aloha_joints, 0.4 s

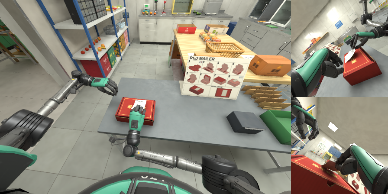R joints 29 5 -88 81 -79 -87 103, 435 96 119, 93 -4 -37, 37 -1 93, 0, tips 16 38 123, 21 47 125, 4 50 125, -12 47 121, -27 49 109. L joints 44 39 -28 52 -62 93 85, 510 256 148, 1 -56 -83, -2 83 -56, 8, tips 15 -35 125, 21 -58 125, 4 -58 125, -13 -59 122, -27 -61 110. Torso joints 313. Base. Head 6 44. Camera 107 9 588, 67 8 -74, 11 -99 -1
[0.776, 0.689, -0.486, 0.912, -1.088, 1.630, 1.477, 0.08, 0.015, -0.035, 0.125, 0.021, -0.058, 0.125, 0.004, -0.058, 0.125, -0.013, -0.059, 0.122, -0.027, -0.061, 0.110, 0.509, 0.095, -1.535, 1.407, -1.387, -1.525, 1.806, 0.00, 0.016, 0.038, 0.123, 0.021, 0.047, 0.125, 0.004, 0.050, 0.125, -0.012, 0.047, 0.121, -0.027, 0.049, 0.109, 0.313, 0.000, 0.000, 0.000, 0.107, 0.775]

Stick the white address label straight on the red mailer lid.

[0.837, 0.638, -0.514, 0.807, -1.100, 1.694, 1.419, 0.08, 0.015, -0.035, 0.125, 0.021, -0.057, 0.125, 0.003, -0.058, 0.125, -0.013, -0.059, 0.122, -0.027, -0.061, 0.110, 0.506, 0.093, -1.537, 1.401, -1.389, -1.527, 1.812, 0.00, 0.018, 0.052, 0.118, 0.020, 0.038, 0.121, 0.004, 0.047, 0.123, -0.012, 0.047, 0.121, -0.027, 0.049, 0.109, 0.313, 0.000, 0.000, 0.000, 0.106, 0.775]
